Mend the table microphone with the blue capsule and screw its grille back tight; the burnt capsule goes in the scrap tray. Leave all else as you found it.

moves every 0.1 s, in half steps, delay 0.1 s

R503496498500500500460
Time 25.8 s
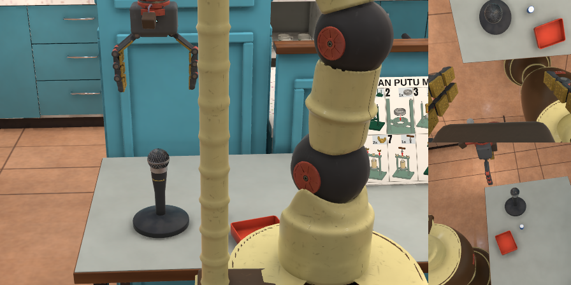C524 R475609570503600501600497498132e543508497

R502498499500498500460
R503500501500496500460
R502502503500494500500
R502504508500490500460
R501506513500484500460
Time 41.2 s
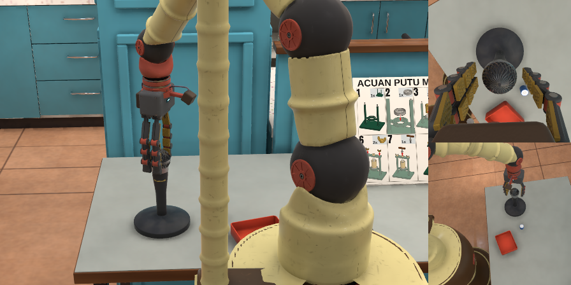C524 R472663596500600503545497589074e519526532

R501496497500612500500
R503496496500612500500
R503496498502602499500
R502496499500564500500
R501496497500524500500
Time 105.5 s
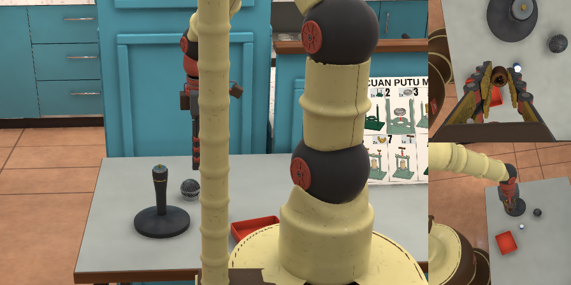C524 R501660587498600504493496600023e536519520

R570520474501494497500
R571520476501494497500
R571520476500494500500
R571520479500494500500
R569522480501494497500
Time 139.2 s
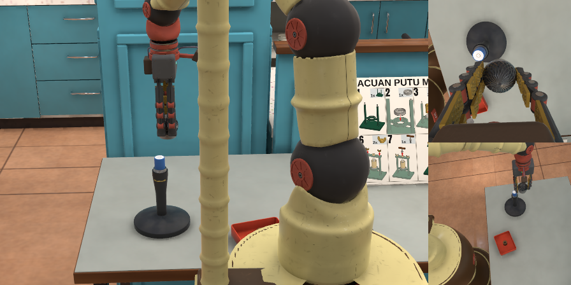C524 R475644603499600504502496600050e525522528

R484488454
R485502460
R488516475
R497528486
R502528495
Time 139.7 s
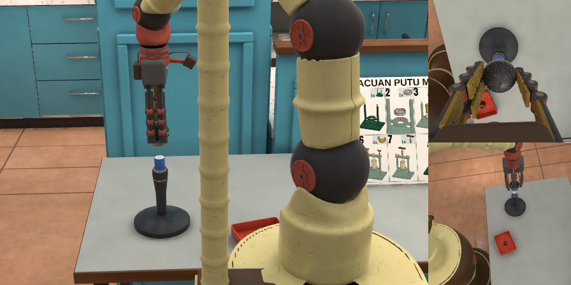C524 R471646595500600504502496600050e524522525

R503522498
R503514498
R504510495
R503506496
R502502499
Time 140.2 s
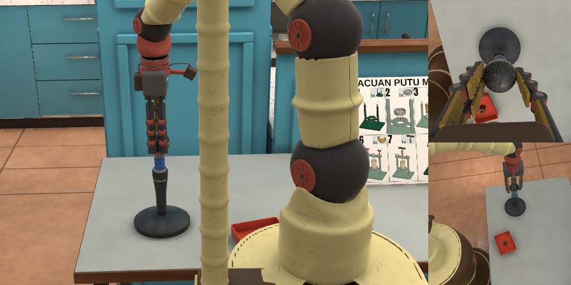C524 R472651595499600504502496600050e523523526

R502500499
hold
hold
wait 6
R503500498
R502504499501500502500
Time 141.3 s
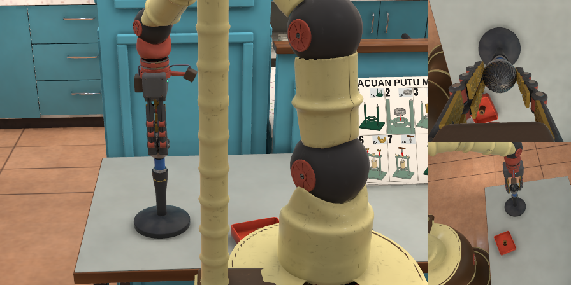C524 R472652595499600504502496600050e523523526

R502506499
R502506499
R502508499
R502510499
R502508499
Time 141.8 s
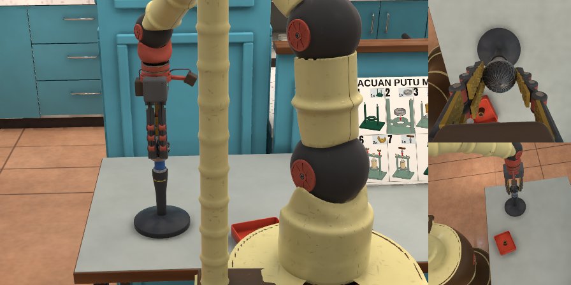C524 R472655596499600504502496600050e522524528

R502508499
R503506498
R503508496
R502508499
R502508499
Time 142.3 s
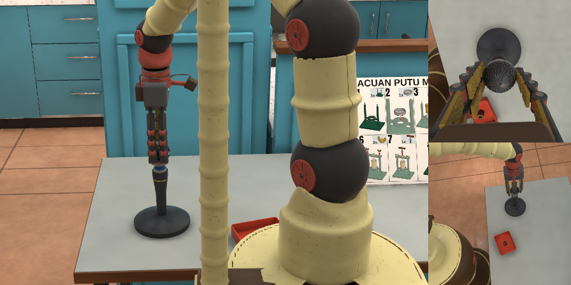C524 R472658596499600504502496600050e521526529

R502506499
R501504497
R501504497
hold
R503500496
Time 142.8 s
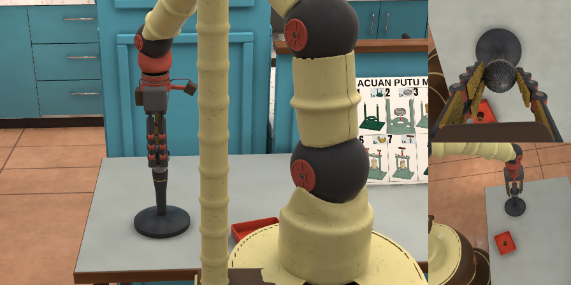C524 R471660596499600504502496600050e521526530

R503500498
R503502498
R502500499
R500500500
R502496499
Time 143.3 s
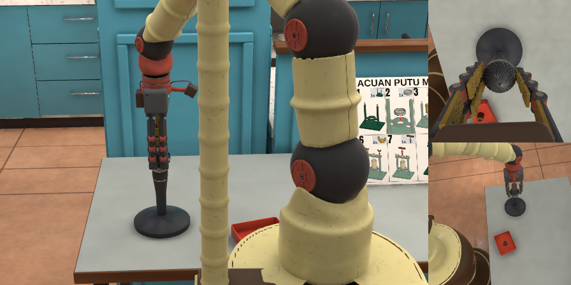C524 R472661595499600504502496600050e521527530

R500496500
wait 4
R500498500500506500500
R499498498500514500500
R499498498500528500500
R500498500501542502500
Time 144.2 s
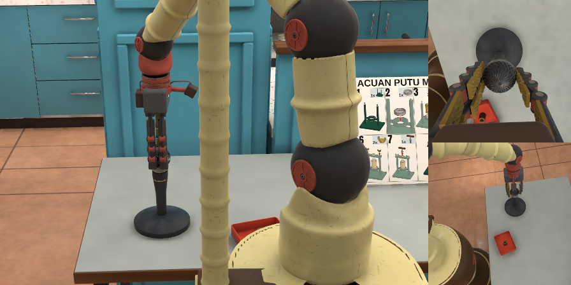C524 R472661595499600504509496600050e520527530

R500498500501558502500
R500498500501572502500
R500498500501582502500
R500498500501590502500
R500498500501594502500
